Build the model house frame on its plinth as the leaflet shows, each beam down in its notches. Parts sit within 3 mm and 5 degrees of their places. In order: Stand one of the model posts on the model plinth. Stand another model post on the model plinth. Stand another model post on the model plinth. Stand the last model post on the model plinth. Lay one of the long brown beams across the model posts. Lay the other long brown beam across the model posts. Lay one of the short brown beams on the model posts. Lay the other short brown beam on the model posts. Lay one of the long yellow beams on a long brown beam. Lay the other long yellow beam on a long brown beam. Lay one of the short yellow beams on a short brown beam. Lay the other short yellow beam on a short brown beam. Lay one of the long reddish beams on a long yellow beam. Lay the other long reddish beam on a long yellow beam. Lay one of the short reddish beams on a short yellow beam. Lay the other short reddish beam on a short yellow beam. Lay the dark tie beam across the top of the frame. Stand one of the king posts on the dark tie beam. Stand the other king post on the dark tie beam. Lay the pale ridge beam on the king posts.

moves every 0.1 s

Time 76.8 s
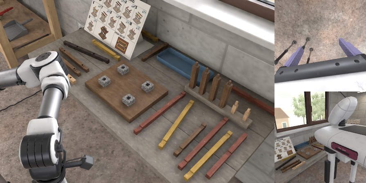C546 R448677321500600500551500414110e429638407

hold
R500498500
R500494500e500494500
R500488500e500488500
R500483500e500482500
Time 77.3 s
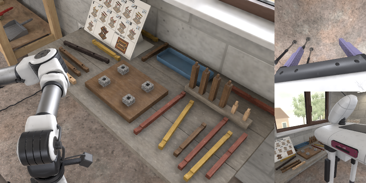C546 R448673321500600500551500414110e429636407

R500478500e500479500
R500473500e499476499
R500476500e499478499
R500481500e500481500
R500482500e501481500
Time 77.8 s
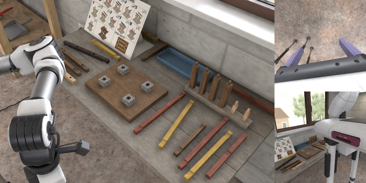C546 R448661321500600500551500414110e429624407

R500479500e500479500
R500479500e500479500
R500480500e500479500
R500480500e500479500
R500479500e500480500
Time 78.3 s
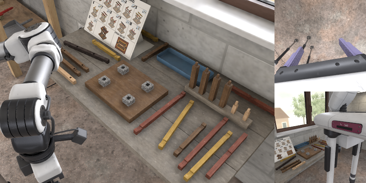C546 R448649321500600500551500414110e429613407

R500479500e500480500
R500480500e500480500
R500482500e500480500
R500482500e500481500
R500481500e500481500
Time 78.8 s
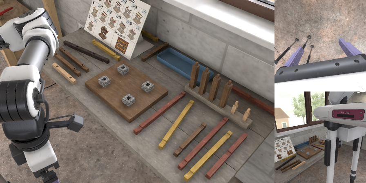C546 R448639321500600500551500414110e429602407

R500481500e500481500
R500483500e501482501
R500487500e501484501
R500493500e501490501
hold
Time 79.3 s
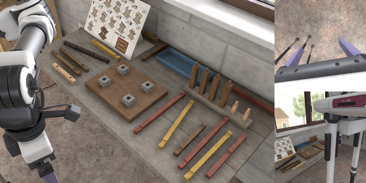C546 R448632321500600500551500414110e429593407

hold
hold
hold
R500499500
B501499500
B503496501
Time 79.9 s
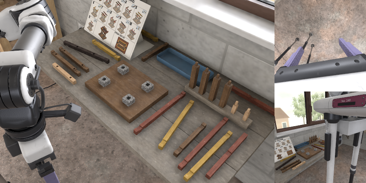C546 R448632321500600500551500414110e429593407

B505492503
B508487505
B511483506
B514479507
B517475508
